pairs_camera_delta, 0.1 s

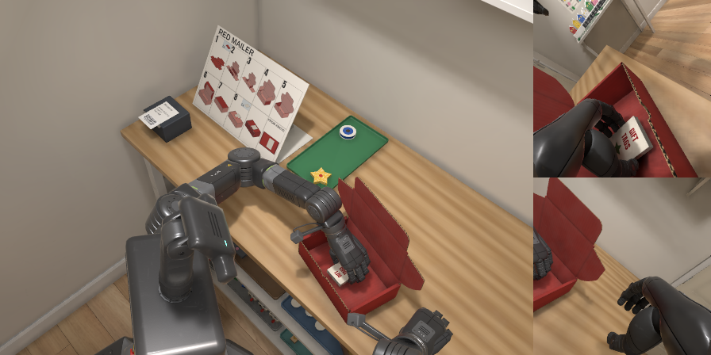R 310 327 1035, 17 48 86, 68 -69 25, 44, tips 15 17 124, 21 77 125, 4 76 125, -12 77 121, -27 79 110. L 211 252 1348, 11 56 82, -57 -64 52, 50, tips 15 -12 124, 20 -77 125, 4 -77 125, -13 -75 121, -27 -73 109. Base. Camera 2045, -1 -63 -78

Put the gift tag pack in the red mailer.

R: position x=+0 y=+0 z=+0 grip=-1 thumb thumb_x=+0 thumb_y=+1 thumb_z=+0 index index_x=+0 index_y=+0 index_z=+0 middle middle_x=+0 middle_y=+0 middle_z=+0 ring ring_x=+0 ring_y=+0 ring_z=+0 little little_x=+0 little_y=+0 little_z=+0 | L: position x=+0 y=+7 z=+9 rotation rx=+0.0 ry=+0.0 rz=-0.1 grip=-14 thumb thumb_x=+1 thumb_y=-18 thumb_z=-2 index index_x=+1 index_y=+9 index_z=-1 middle middle_x=+0 middle_y=+8 middle_z=-2 ring ring_x=+0 ring_y=+1 ring_z=+1 little little_x=+0 little_y=+0 little_z=+0 | base forward=+0 left=+0 turn_left=+0.0
